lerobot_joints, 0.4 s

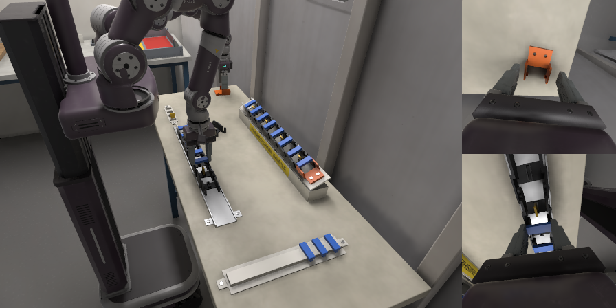R joints -9 33 47 119 0 -19 -81, 252 -160 55, 0 0 -100, -100 0 0, 47. L joints 26 88 -20 67 0 44 -34, 541 419 52, 0 0 -100, 15 99 0, 76. Torso joints 857. Base. Camera 50 -938 658, 30 75 -59, 93 -36 2
{"right_j1.pos": -8.6, "right_j2.pos": 33.3, "right_j3.pos": 47.0, "right_j4.pos": 119.1, "right_j5.pos": 0.2, "right_j6.pos": -19.3, "right_j7.pos": -81.3, "right_grip.pos": 50, "left_j1.pos": 25.6, "left_j2.pos": 88.5, "left_j3.pos": -19.6, "left_j4.pos": 67.4, "left_j5.pos": 0.3, "left_j6.pos": 43.6, "left_j7.pos": -34.4, "left_grip.pos": 81, "t1.pos": 856.6, "forward.pos": 0.0, "left.pos": 0.0, "turn_left.pos": 0.0}

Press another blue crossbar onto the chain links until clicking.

{"right_j1.pos": -8.5, "right_j2.pos": 34.9, "right_j3.pos": 47.5, "right_j4.pos": 117.6, "right_j5.pos": 0.2, "right_j6.pos": -19.9, "right_j7.pos": -81.4, "right_grip.pos": 39, "left_j1.pos": 25.6, "left_j2.pos": 88.5, "left_j3.pos": -19.6, "left_j4.pos": 67.4, "left_j5.pos": 0.2, "left_j6.pos": 43.7, "left_j7.pos": -34.4, "left_grip.pos": 81, "t1.pos": 856.6, "forward.pos": 0.0, "left.pos": 0.0, "turn_left.pos": 0.0}
